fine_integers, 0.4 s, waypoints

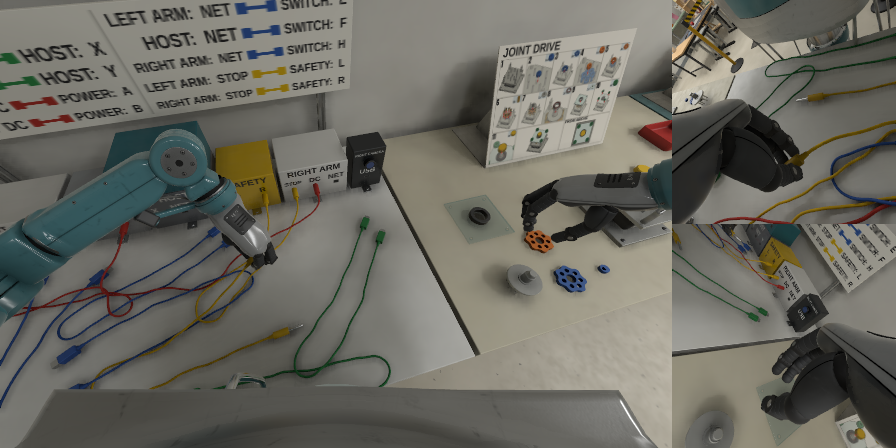R 375 -356 172, 0 0 -100, 64 77 0, 28, tips 16 26 125, 24 68 125, 6 69 125. L 363 160 90, 8 14 -99, 48 86 16, 8, tips 15 -34 125, 24 -57 125, 6 -57 125. Base. Head 0 55. Camera 125 0 547, 57 0 -82, 0 -100 0
37505,-35580,17245,10706,29529,-1,2761,1572,2550,12453,2425,6767,12535,632,6855,12490,36298,16046,8951,7685,29887,2431,781,1497,-3419,12486,2384,-5664,12539,609,-5736,12485,0,0,0,12,9646

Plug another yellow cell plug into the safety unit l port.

37534,-35591,17247,10704,29532,-6,2771,1567,2550,12435,2424,6785,12539,674,6869,12533,42610,19271,8384,224,30958,4397,0,1766,-5899,11531,2144,-4500,12062,550,-4770,12015,6,0,-1,14,9645
